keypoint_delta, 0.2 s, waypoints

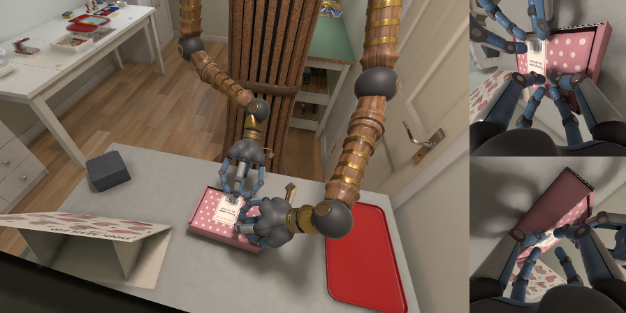R 34 657 416, -21 67 -71, -19 -74 -64, 35, tips 0 -20 179, 30 0 179, 0 35 179, -35 0 179. L 53 653 301, -60 74 30, 75 41 51, 20, tips 0 20 179, 20 0 179, 0 -20 179, -18 -1 179. Base. Camera 751, 3 75 66, 100 -3 0

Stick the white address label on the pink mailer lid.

R499500498499496498501503503t500501499i500500500m500500500r500500500 L500508503505501505498499500t500500500i500500500m500500501r477518507 B500500500
